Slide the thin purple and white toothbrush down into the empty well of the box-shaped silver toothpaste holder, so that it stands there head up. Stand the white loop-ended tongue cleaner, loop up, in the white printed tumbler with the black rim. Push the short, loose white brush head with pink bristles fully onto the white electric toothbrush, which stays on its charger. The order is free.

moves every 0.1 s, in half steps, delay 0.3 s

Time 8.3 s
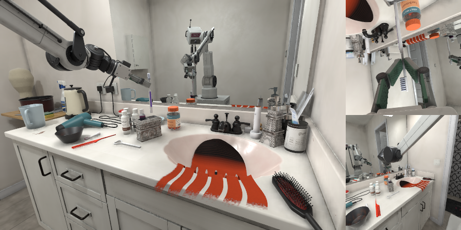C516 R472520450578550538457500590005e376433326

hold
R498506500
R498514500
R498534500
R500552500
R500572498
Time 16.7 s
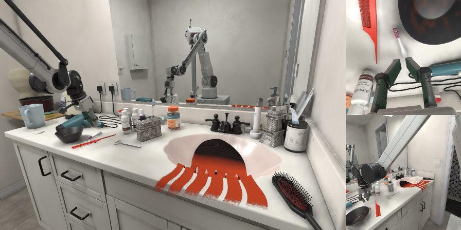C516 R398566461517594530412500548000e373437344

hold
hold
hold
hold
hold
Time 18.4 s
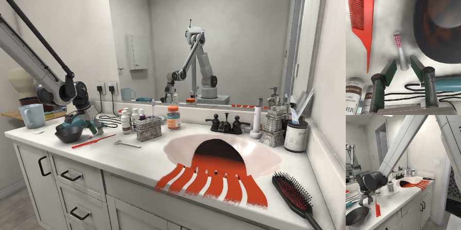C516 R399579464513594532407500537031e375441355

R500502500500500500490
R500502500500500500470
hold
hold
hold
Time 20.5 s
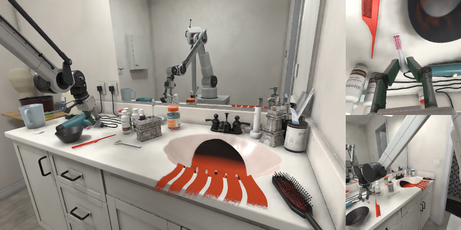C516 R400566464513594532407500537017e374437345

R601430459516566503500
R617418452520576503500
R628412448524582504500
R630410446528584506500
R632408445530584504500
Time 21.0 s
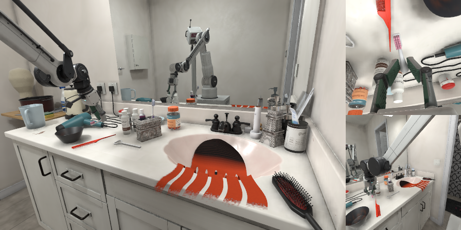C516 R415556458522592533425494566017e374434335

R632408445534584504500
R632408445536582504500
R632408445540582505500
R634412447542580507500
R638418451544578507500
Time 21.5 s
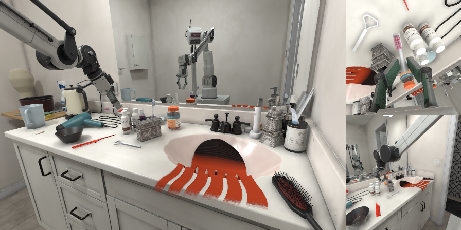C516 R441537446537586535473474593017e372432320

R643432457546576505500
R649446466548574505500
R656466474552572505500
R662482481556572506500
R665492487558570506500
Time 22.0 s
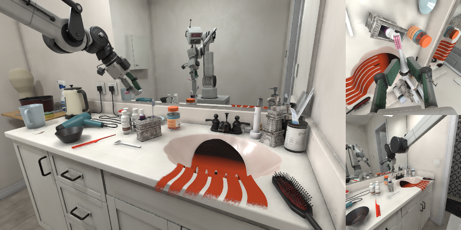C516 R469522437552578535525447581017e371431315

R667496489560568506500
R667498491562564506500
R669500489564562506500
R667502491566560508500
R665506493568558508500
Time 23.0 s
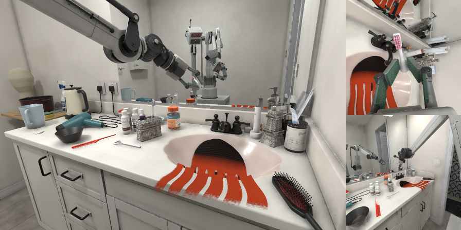C516 R535520432576554536564428473017e398438335

R658524500578542507500
R658526500580540507500
R654526500580536507500
R640532501574530505500
R620536502564524504500
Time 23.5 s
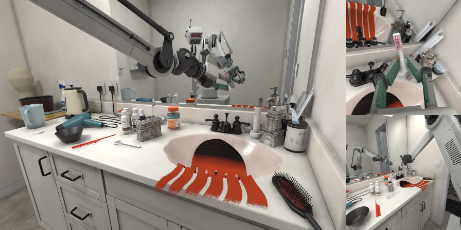C516 R567524431585539535550460424017e419450344

R588542502548518503500
R558544502532512502500
R530538502
R512530501
R504518500502500500500
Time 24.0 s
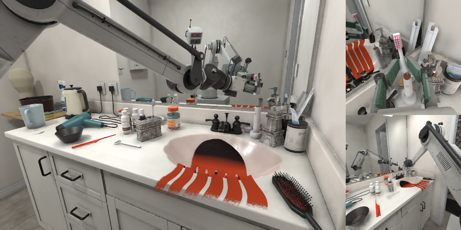C516 R590531431590528534536497407017e435464350

hold
hold
hold
R500504500
R502508500
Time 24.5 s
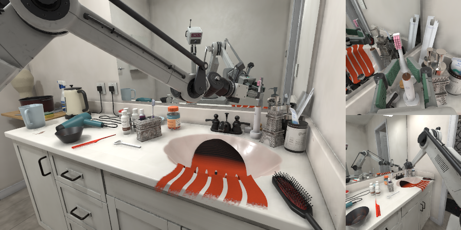C516 R591535431590527534536500407017e437466351

R502512500502500500500
R502512502
R502510500
R500508500
hold
R500502500
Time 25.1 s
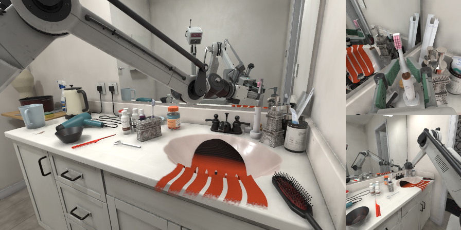C516 R592536431590526534536501407017e438467352

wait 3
R500502500
R502504500
R502506500
R502508500
R500506500
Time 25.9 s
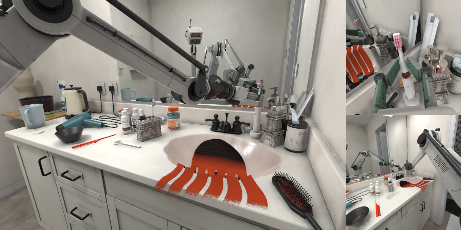C516 R592537431590526534536501407017e438468352

hold
hold
hold
R500504500
R500508500
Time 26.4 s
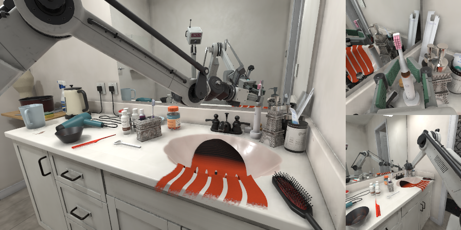C516 R592538431590526534536501407017e439468352

R500512500
R500516500
R500520500
R500522500
R500520500
R502520502
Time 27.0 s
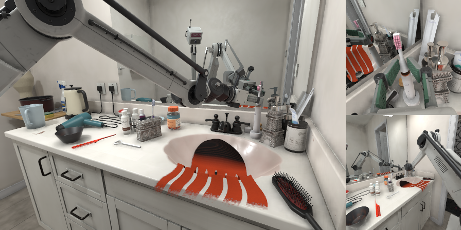C516 R592540431590526535536501407017e439469352

R502518502
hold
hold
hold
hold
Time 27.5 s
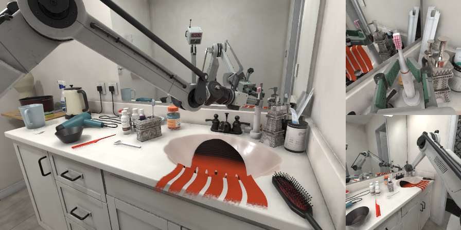C516 R591542431590525535536501407017e440470353

R504508500
R504504500
R504500500
R502498500
R502496500
R500496500
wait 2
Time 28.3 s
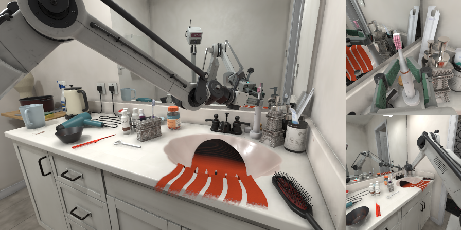C516 R592542431590526534536501407017e440470353

hold
R500502500
R500502500500500500515
R500504500500500500513
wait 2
R498500500
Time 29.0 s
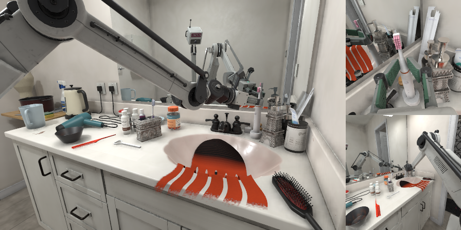C516 R592542431590526534536501407021e440470353

R492496497
R482492495
R465482488498500498500
R443474482494500498505
R417462479482498497500
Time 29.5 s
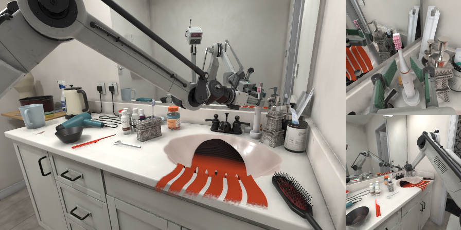C516 R591542431590526534536501407030e439469352

R393456479470498498511
R371450479454496497500
R357448483442496496510
R349446484434494496500
R343444486428492495510
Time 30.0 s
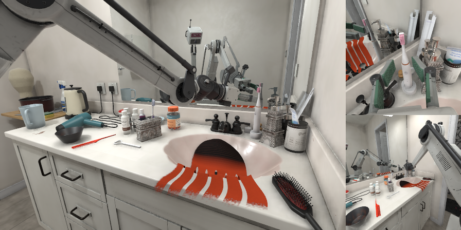C516 R577535428590528533536491407042e427456348

R343444486426490497500
R341444485426488497507
R341450485426488499500
R340456487426486501500
R338468487426486503500
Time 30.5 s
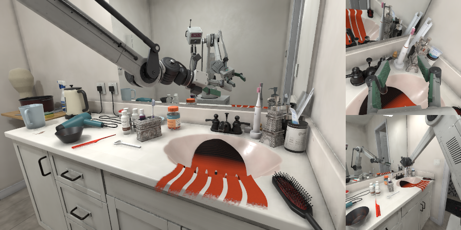C516 R546524425590539522540449424061e403441340

R337480485426484503500
R333492485426484505500
R333500485425482507505
R332504487425482509500
R332508487425482511500
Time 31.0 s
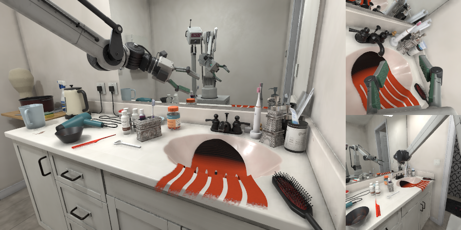C516 R514517422588547509547420463064e384434329

R336514491427480513497
R342526496425480515500
R355548506425478517500
R370572520423478519500
R385598535422478521500
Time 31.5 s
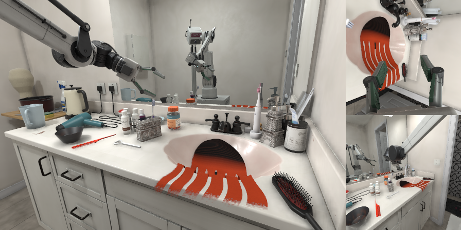C516 R480519420584554494554417513067e374432323

R395616543422478525500
R399626549424476527500
R401630550424476529500
R405632548426476531500
R411630546432478532500
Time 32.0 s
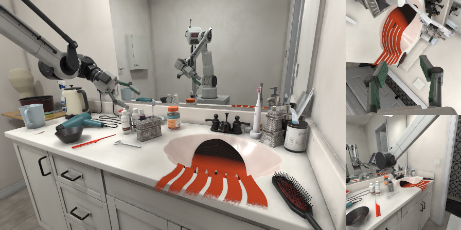C516 R455535424579557478557444560066e376436340

R425620539442482528500
R442604532456486523500
R463578520471492516500
R479552511
R492528503
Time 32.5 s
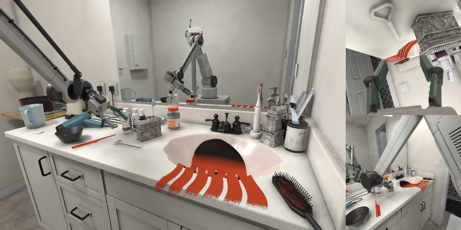C516 R438560433573557463552489585066e377448367

hold
hold
hold
hold
R500508500
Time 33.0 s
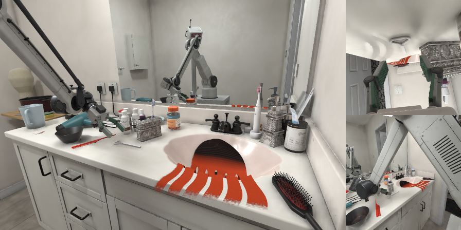C516 R434569435571557459550500587066e377452373

R500518500
R498534500500498500500
R498544500
R498544500
R500538500
R500528500
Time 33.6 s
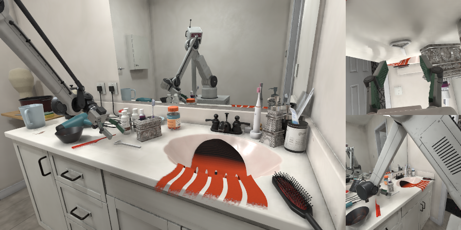C516 R434572435571557460549500587066e377454376

R500518500
R500510500
hold
hold
R500500500500500500473
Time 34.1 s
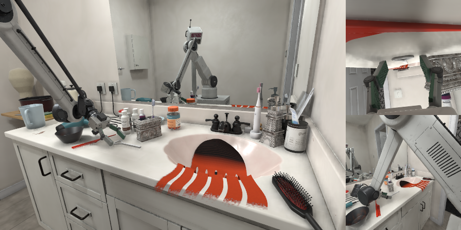C516 R434579435571557460549500587066e378457380

hold
hold
hold
hold
hold
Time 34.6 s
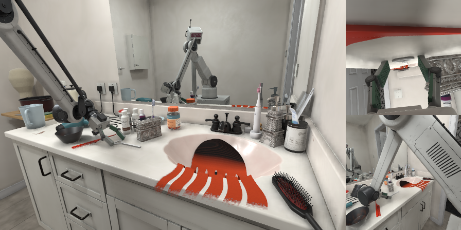C516 R434579435571557460549500587048e378457380

R500498500
R500490500500500500492
R500472500
R500444500
R500418500
R500398500
R500400498
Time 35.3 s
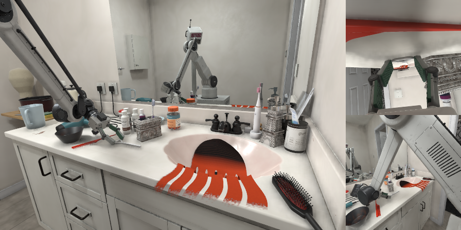C516 R434576435571557460549500587045e377455377

R502418498
R502446500
R502472500
hold
hold
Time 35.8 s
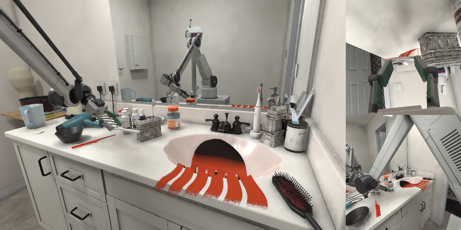C516 R434558435571558460549500587045e376446365

hold
hold
R508496497506504498500
R519490491512510495500
R539480483527520490500
R558470474539528485500
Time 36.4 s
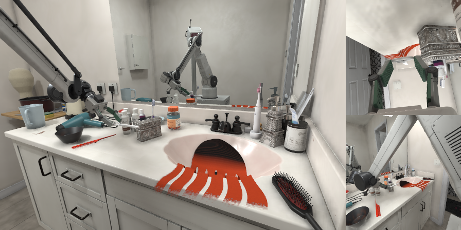C516 R434556435571557460549499587045e375446364

R579460463553538479500
R591452456562544476500
R599450454566550476500
R601448455568552474500
R605448459568554474500
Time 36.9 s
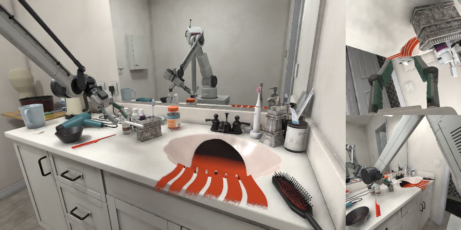C516 R446550429570561462564471571045e379442356

R607446461566554474500
R611446465566554476500
R612448469566556478500
R612448471566556478500
R614448475564558478500
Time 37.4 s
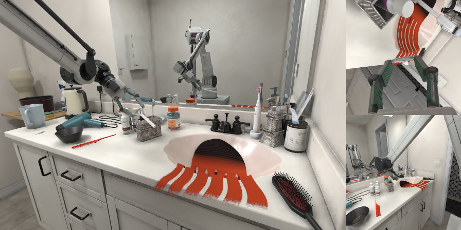C516 R467539421567566466574437522045e382437343

R612448475564558478500
R614448475563560480500
R612450477563560480500
R610450479563562482500
R607454485561562482500
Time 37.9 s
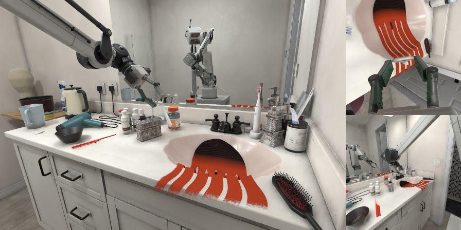C516 R490529416563572470561430462045e386436337

R605456489561562482500
R603460493561564484500
R601460495561564484500
R601460495559566486500
R599462494557564488500
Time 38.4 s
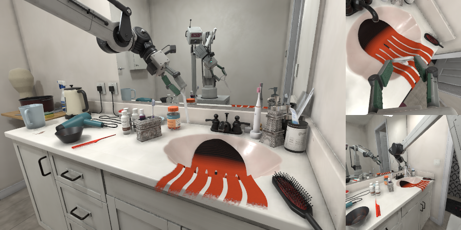C516 R512520412560576475526452416045e393438337

R592466496553560489500
R580470495547554489500
R562476498537542492500
R544482499526530494500
R524490500
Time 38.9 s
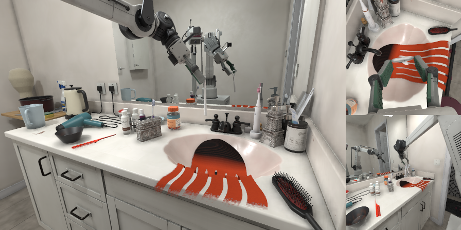C516 R531512411556580480482489402045e402441340

R512494499506508498500
hold
hold
R500500500
hold
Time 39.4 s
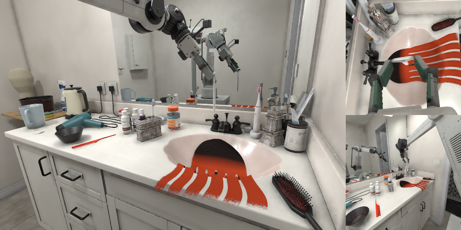C516 R537510411556581482468500405045e405443341

B500496500
B500485500
B500469500
B500454500
R502502498 B500445500
B500442500
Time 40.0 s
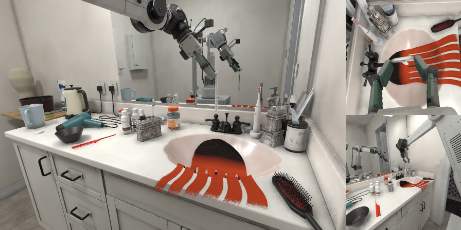C516 R541510409556581481468500405045e410443338

B500447500
B500457500
B500472500
R498498502500500498500
hold
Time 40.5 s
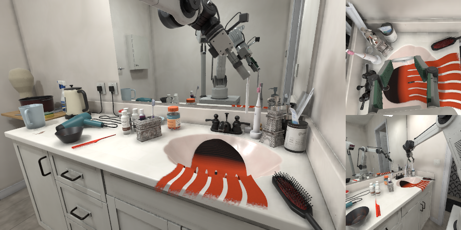C516 R565510395555581482468500405045e434443325

hold
hold
hold
hold
hold
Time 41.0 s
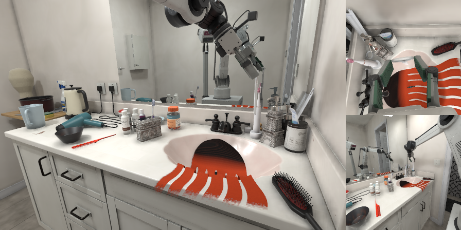C516 R567510394556581482468500405045e436442324

R512496501
R526492504
R552484505
R578478509
R606466511
R625462512
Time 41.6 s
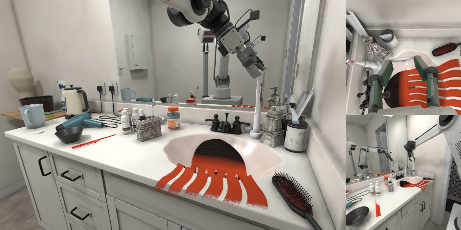C516 R571509394556581482468500405045e438444325

R637464513500498498500
R640474511
R631498513
R618520510
R592550508500498498500
